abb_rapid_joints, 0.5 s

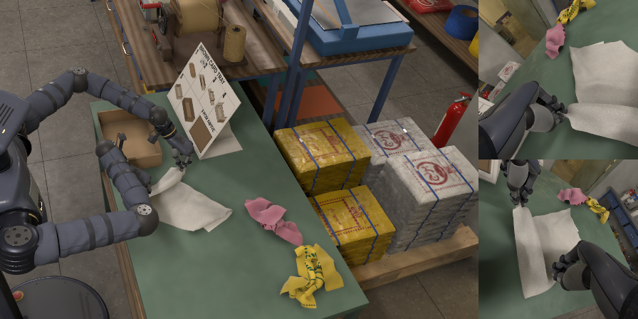R joints 81 -3 -92 98 53 -112 125, 444 85 907, -3 1 -100, 87 -49 -3, 0, tips 16 48 122, 25 54 127, 6 51 123, -10 41 62, -22 40 56. L joints 89 45 -102 87 91 -40 7, 622 175 898, -6 -8 -100, -82 58 0, 0, tips 14 -44 123, 25 -52 126, 5 -44 122, -10 -43 56, -22 -42 51. Torso joints 665. Base. Camera 226 -1037 2270, 33 62 -72, 93 -36 11
T_ROB_R: MoveAbsJ [80.6,-3.2,-92.3,98.0,52.7,-112.1,125.5], vmax, fine, tool0;
T_ROB_R: g_MoveTo 0.0;
T_ROB_R: Set_thumb [16.1,48.0,122.4];
T_ROB_R: Set_index [24.9,54.4,126.9];
T_ROB_R: Set_middle [5.7,50.6,123.0];
T_ROB_R: Set_ring [-9.9,41.0,62.3];
T_ROB_R: Set_little [-21.6,40.1,56.5];
T_ROB_L: MoveAbsJ [89.0,45.5,-101.6,86.6,90.9,-40.4,7.4], vmax, fine, tool0;
T_ROB_L: g_MoveTo 0.0;
T_ROB_L: Set_thumb [13.7,-44.3,123.5];
T_ROB_L: Set_index [24.9,-51.7,126.2];
T_ROB_L: Set_middle [4.6,-44.4,122.4];
T_ROB_L: Set_ring [-9.7,-43.0,55.8];
T_ROB_L: Set_little [-21.8,-42.0,50.9];
Set_torso [665.3];
Set_base [0.0,0.0,0.0];

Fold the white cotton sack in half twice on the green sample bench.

T_ROB_R: MoveAbsJ [79.4,-7.1,-92.8,93.4,53.9,-114.7,131.6], vmax, fine, tool0;
T_ROB_R: g_MoveTo 49.6;
T_ROB_R: Set_thumb [14.8,14.3,124.4];
T_ROB_R: Set_index [23.7,79.4,125.5];
T_ROB_R: Set_middle [6.2,79.4,124.9];
T_ROB_R: Set_ring [-9.8,39.9,66.3];
T_ROB_R: Set_little [-21.7,40.1,58.9];
T_ROB_L: MoveAbsJ [88.7,45.8,-101.9,87.6,89.9,-39.9,8.5], vmax, fine, tool0;
T_ROB_L: Set_thumb [17.9,-64.6,114.4];
T_ROB_L: Set_index [19.8,-36.7,119.9];
T_ROB_L: Set_middle [4.7,-39.4,119.7];
T_ROB_L: Set_ring [-9.8,-43.2,55.7];
T_ROB_L: Set_little [-21.1,-41.2,51.8];
Set_torso [664.1];
